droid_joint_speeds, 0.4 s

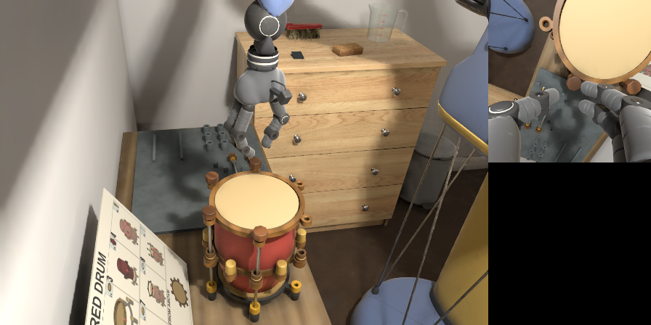R joints 115 24 -113 112 -70 15 156, 694 -44 305, 2 0 -100, 94 34 2, 30, tips 0 -27 176, 15 26 178, -15 25 178. Torso joints 738. Base. Camera 889 673 782, -19 -79 -58, -98 21 3

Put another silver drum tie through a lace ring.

[0.09, 0.36, -0.09, 0.14, -0.06, -0.02, 0.21, 0.80, 0.000, 0.000, 0.000, 0.000, 0.000, 0.000, 0.000, 0.003, 0.001, 0.000, 0.000, 0.000, 0.000]
